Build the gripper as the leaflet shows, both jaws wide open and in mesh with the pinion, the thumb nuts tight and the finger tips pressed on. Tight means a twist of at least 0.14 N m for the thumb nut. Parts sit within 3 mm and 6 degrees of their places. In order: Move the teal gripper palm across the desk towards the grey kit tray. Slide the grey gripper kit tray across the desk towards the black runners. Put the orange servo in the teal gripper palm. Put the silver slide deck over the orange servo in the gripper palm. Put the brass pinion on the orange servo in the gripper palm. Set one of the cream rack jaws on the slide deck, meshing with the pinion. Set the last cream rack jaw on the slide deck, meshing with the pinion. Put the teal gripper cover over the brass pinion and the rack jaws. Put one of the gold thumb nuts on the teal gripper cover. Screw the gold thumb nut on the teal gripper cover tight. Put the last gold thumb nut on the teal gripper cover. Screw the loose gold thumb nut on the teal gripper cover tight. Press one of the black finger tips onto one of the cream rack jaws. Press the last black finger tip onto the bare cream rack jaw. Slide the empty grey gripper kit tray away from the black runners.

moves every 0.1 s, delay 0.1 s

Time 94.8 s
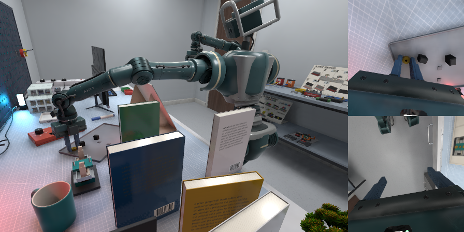C522 R539535563500600500414500450110e610496582 L403603405499600500566500575019e472520418

hold
L500494500
L500485499
L503473495500499500500
L509463489500497500500
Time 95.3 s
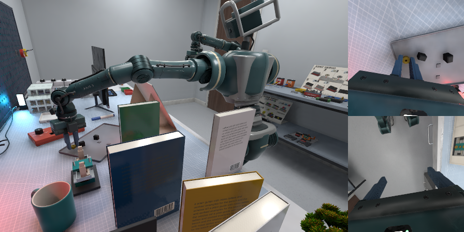C522 R539535563500600500414500450110e610496582 L403599405499600500566500575019e472518418

L517459482500496501500
L523461476500496501500
L526465471500496501500
L527469467500496500500
L528474464500496499500
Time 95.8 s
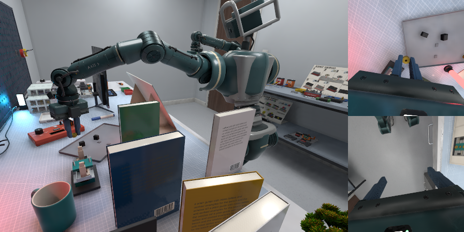C522 R539535563500600500414500450110e610496582 L414579393497600500560502580019e483498409

L529480463500496499500e526487481
L531486463500496499500
L534492462500496499500
L533503466501496498500
L527517472501496498500
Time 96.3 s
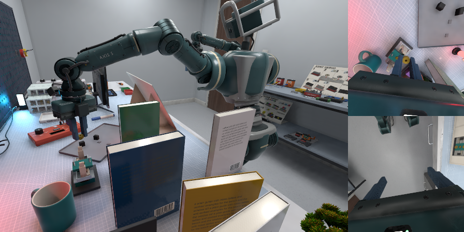C522 R539535563500600500414500450110e610496582 L431571374498600500554501584019e497490400

L518525481
L508523491499499500500
L502516498
L499507500
hold
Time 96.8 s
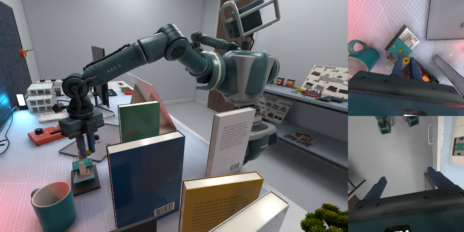C522 R539535563500600500414500450110e610496582 L438581368500600500551500586019e501494396

hold
L500500500
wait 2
L501502499
L502505499
L502506500
L501506500
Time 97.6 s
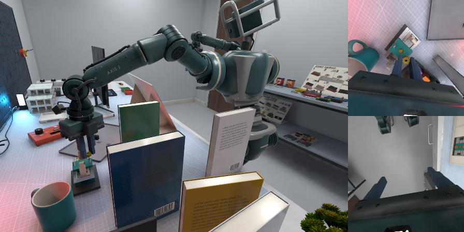C522 R539535563500600500414500450110e610496582 L438582367500600500551500586019e500495395

L501506500
L501506500
L501506500
L500506500
L500504500
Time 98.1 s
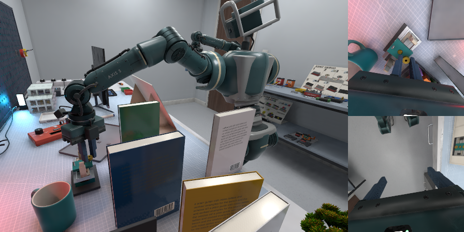C522 R539535563500600500414500450110e610496582 L439585367499600500551500586019e500496395

hold
hold
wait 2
L501502500500522500500
L501503500500544500500
L501503500500553499500
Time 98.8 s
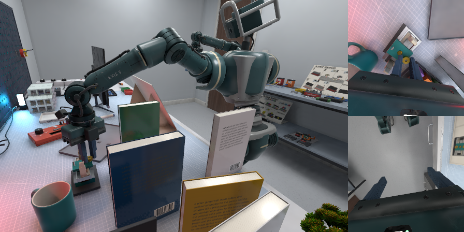C522 R539535563500600500414500450110e610496582 L438586367499600500561500579019e501497394

L501503500500554499500
L501503500500555500500
L501503500500555500500e504509494
L501503500500554499500
L501503500500554499500
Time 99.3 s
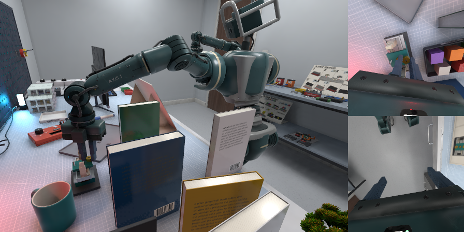C522 R539535563500600500414500450110e610496582 L438586367499600500600501493019e504502391

L501503500500554500500
L501503500500554500500
L501503500500554499500
L501503500500554499500e502506498
L501503500500554500500
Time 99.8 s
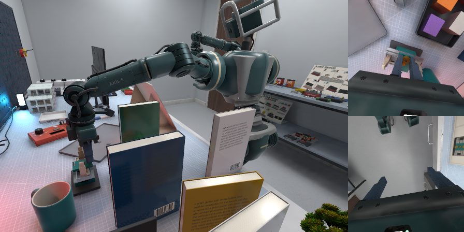C522 R539535563500600500414500450110e610496582 L438586367500600500549500413019e507507388

L501502500500555500500
L501502500500555500500
L501502500499554500500
L501502500499554500500
L501502500500554500500
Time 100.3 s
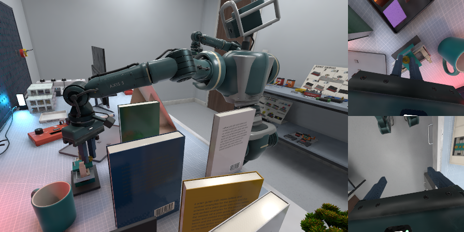C522 R539535563500600500414500450110e610496582 L438586368500600500453500412019e508510387

L501502500500554499500
L501502500500554500500
L501502500500555500500
L501502500500554500500e501504499
L501502500500554500500
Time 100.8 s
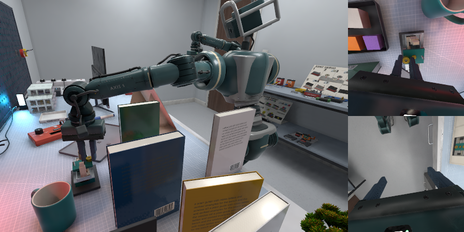C522 R539535563500600500414500450110e610496582 L438586368500600500400500491019e510514386

L501502500500554500500
L501502500500554500500
L501502500499551500500
L501502500500532500500
L501502500500512499500
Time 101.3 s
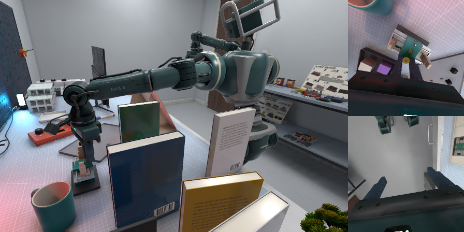C522 R539535563500600500414500450110e610496582 L439586368499600500436500577019e510516385

hold
hold
L501502500500500500515
L501502500500500500508
hold
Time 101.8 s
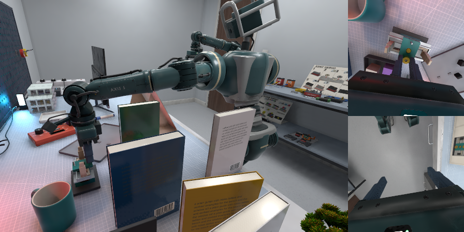C522 R539535563500600500414500450110e610496582 L439586368500600500445500583022e510517385

hold
L500500500500499500500
L499499500500493500500
L499499500500483500500
L499499500500466500500
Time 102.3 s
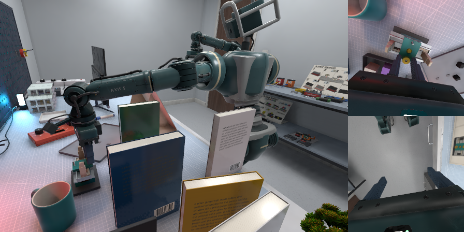C522 R539535563500600500414500450110e610496582 L439586368500600500439500579027e510517385

L500500500500452500500e497494501
L500500500500446500500
L500500500500444500500
L500500500500444500500
L500500500500444500500
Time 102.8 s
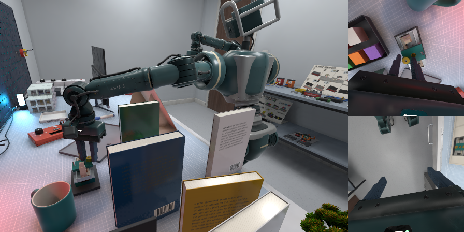C522 R539535563500600500414500450110e610496582 L438586368500600500400500500027e510514386

L500500500501444500500e497491503
L500500500501444500500
L500500500500444500500
L500500500500444500500
L501500500500445500500
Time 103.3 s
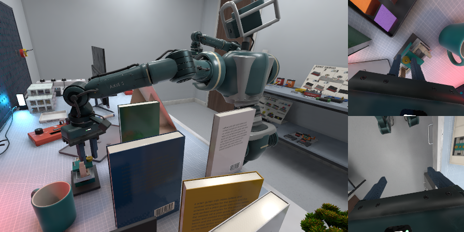C522 R539535563500600500414500450110e610496582 L438586368500600500449500414027e508510387

L501500500500444500500
L500500500500444500500
L500500500501444500500
L500500500500444500500
L500500500500444500500e495489505
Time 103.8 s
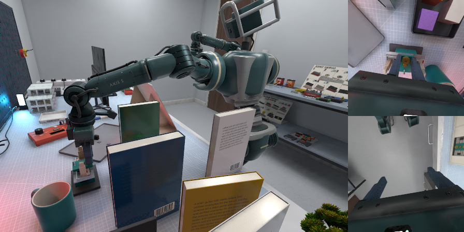C522 R539535563500600500414500450110e610496582 L438586367500600500548500412027e507507388

L500500501500445500500
L500500500500444500500
L500500500500444500500
L500500500500444500500
L500500500500445500500
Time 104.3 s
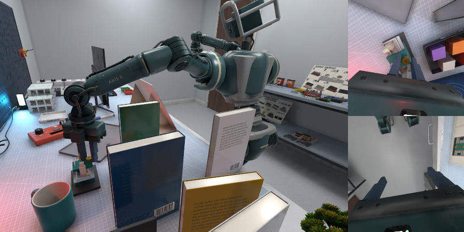C522 R539535563500600500414500450110e610496582 L438586367500600500600500497027e504502391

L500500500500444500500
L500500500500444500500e493490508
L501500500500444500500
L500500499500444500500
L500500499500448500500
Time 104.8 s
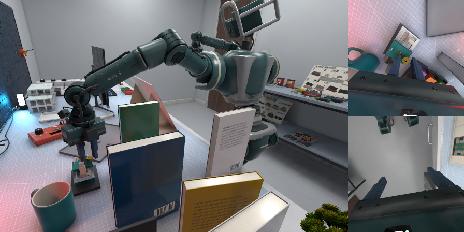C522 R539535563500600500414500450110e610496582 L439586367500600500554500584027e501497394

L500500500500467500500
hold
L500500500
hold
L500500500500500500474
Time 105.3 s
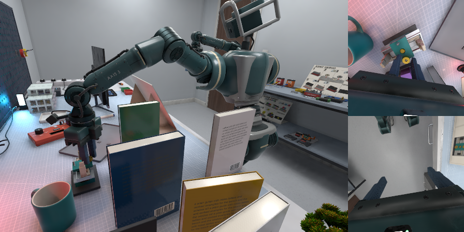C522 R539535563500600500414500450110e610496582 L439586367500600500517500599027e499496396

hold
hold
hold
L500500500500504500500
L500500500500522501500
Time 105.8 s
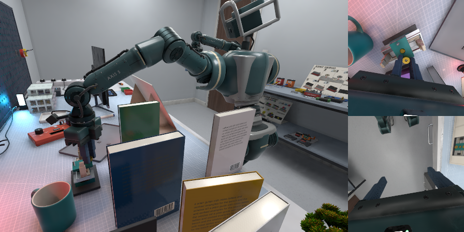C522 R539535563500600500414500450110e610496582 L439586367500600500517500598019e499496396

L500500500500542501500e505504495
L500500500500551500500
L500500500500553500500
L500500500500553500500
L500500500500553500500
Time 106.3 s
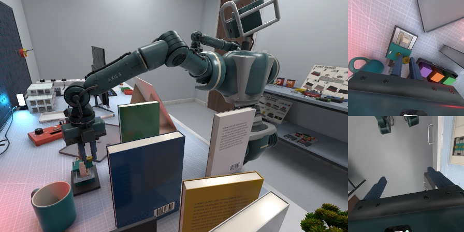C522 R539535563500600500414500450110e610496582 L439586367500600500583500556019e502498393

L500500500500553500500
L500499500500554500500
L500499501500553500500
L501499501500553500500
L501499501500553500500e504505496
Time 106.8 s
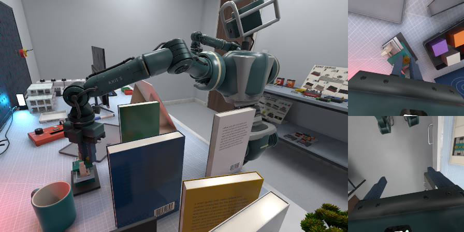C522 R539535563500600500414500450110e610496582 L438586367500600500592500462019e505504390

L501499501500553500500
L501499501501554500500
L501499500500554500500
L501499500500553500500
L501499500500553500500
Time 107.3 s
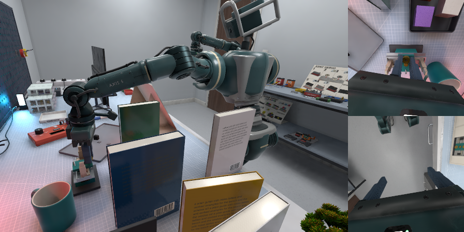C522 R539535563500600500414500450110e610496582 L438586367500600500518500402019e507508388

L501499500500553500500
L501499500500553500500
L501499500500553500500e501503499
L501499499500553500500
L501499499500553500500
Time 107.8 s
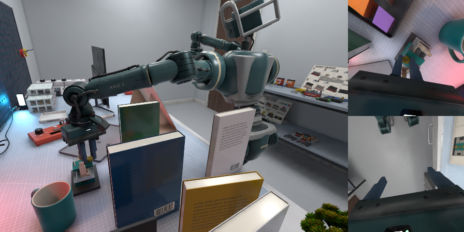C522 R539535563500600500414500450110e610496582 L438586368500600500428500430019e509511386

L501499499500553500500
L501499499499554500500
L500499499499554500500
L500499499500553500500
L500499499500553500500
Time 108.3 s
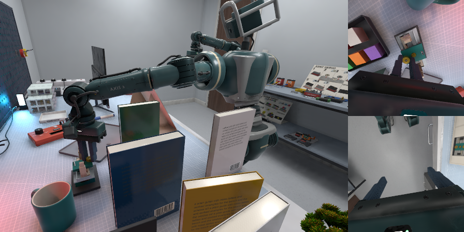C522 R539535563500600500414500450110e610496582 L438586368500600500402500522019e510515386

L500499499500553500500
L500499499500550501500
L500499499500531501500
L499499499500512501500
hold
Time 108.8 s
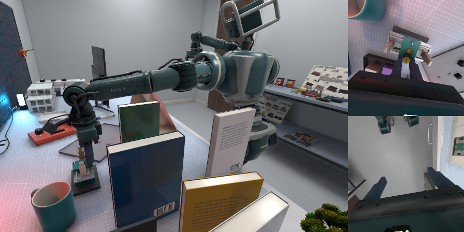C522 R539535563500600500414500450110e610496582 L439586368500600500445500583019e510517385

hold
L499499500500499500515
L499499500500499500508
hold
L500500500
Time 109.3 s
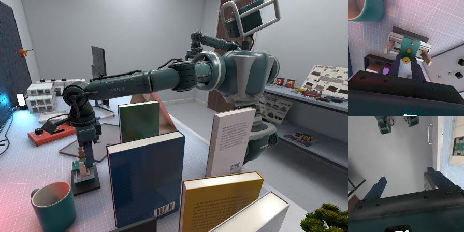C522 R539535563500600500414500450110e610496582 L439586368500600500445500584027e510517385

L500500500500496501500
L500500500500478500500e499494501
L500500500500458500500
L499500500500449500500
L500500501500447500500
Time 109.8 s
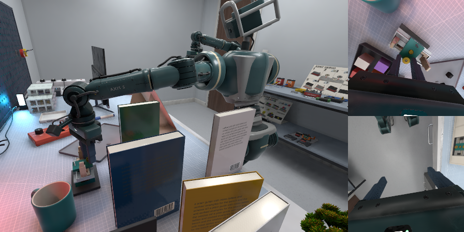C522 R539535563500600500414500450110e610496582 L439586368500600500416500555027e510515386

L500500501500447500500
L500500500500447500500
L500500500500447500500
L500500500500447500500
L500500500500447500500
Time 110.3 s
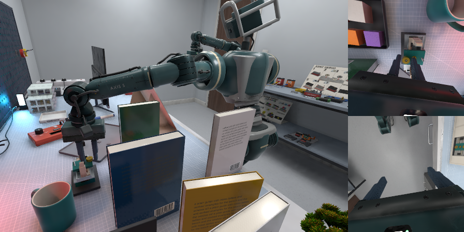C522 R539535563500600500414500450110e610496582 L438586368500600500408500460027e510513386

L500500499500447499500e496491504
L500500499500447499500
L500500500500447500500
L500500500500447501500
L500500500500446500500
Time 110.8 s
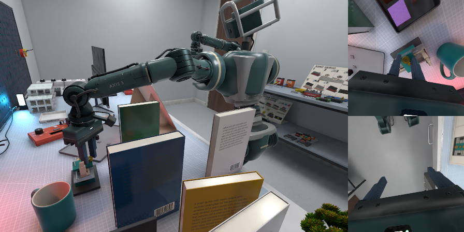C522 R539535563500600500414500450110e610496582 L438586368500600500482500402027e508510387

L500500500500447500500
L500500501500447500500
L501500500500447500500
L500500500500447500500e495490505
L500500500500446500500
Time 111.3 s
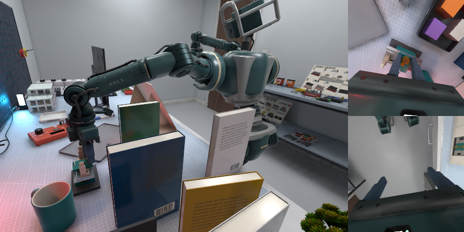C522 R539535563500600500414500450110e610496582 L438586367500600500572500431027e507506388

L500500500500446500500
L500500500500447501500
L500500500500447500500
L500500500500447500500
L500500500500447500500
